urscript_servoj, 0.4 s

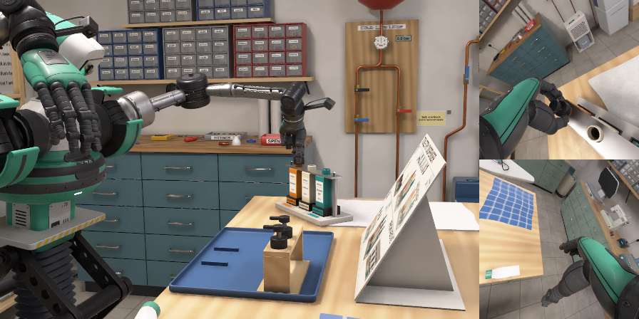R joints 120 84 -73 110 -102 103 -135, 427 -422 335, 0 0 -100, 90 -43 0, 96, tips 15 -12 123, 21 106 124, 4 106 125, -13 107 122, -28 104 102. L joints 132 64 -129 81 73 -104 116, 486 538 159, 0 0 -100, 30 -95 0, 25, tips 15 -26 124, 24 -67 125, 6 -65 125, -10 -43 56, -22 -42 51. Torso joints 255. Camera 963 -1091 435, -37 91 -16, 93 38 -2
servoj([2.0939, 1.4578, -1.2679, 1.9181, -1.7870, 1.7953, -2.3624]) # right
rq_move(0) # right
set_thumb([0.015, -0.012, 0.123]) # right
set_index([0.021, 0.106, 0.124]) # right
set_middle([0.004, 0.106, 0.125]) # right
set_ring([-0.013, 0.107, 0.122]) # right
set_little([-0.028, 0.104, 0.102]) # right
servoj([2.3043, 1.1090, -2.2520, 1.4132, 1.2734, -1.8137, 2.0239]) # left
rq_move(190) # left
set_thumb([0.015, -0.026, 0.124]) # left
set_index([0.024, -0.067, 0.125]) # left
set_middle([0.006, -0.065, 0.125]) # left
set_ring([-0.010, -0.043, 0.056]) # left
set_little([-0.022, -0.042, 0.051]) # left
set_torso([0.255])

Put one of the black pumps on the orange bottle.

servoj([2.0960, 1.4526, -1.2664, 1.9124, -1.7875, 1.7983, -2.3642]) # right
servoj([2.3581, 1.4425, -2.1424, 1.7204, 1.0370, -1.5055, 1.3402]) # left
rq_move(229) # left
set_thumb([0.016, -0.043, 0.120]) # left
set_index([0.022, -0.057, 0.123]) # left
set_middle([0.006, -0.057, 0.121]) # left
set_little([-0.021, -0.042, 0.051]) # left
set_torso([0.254])
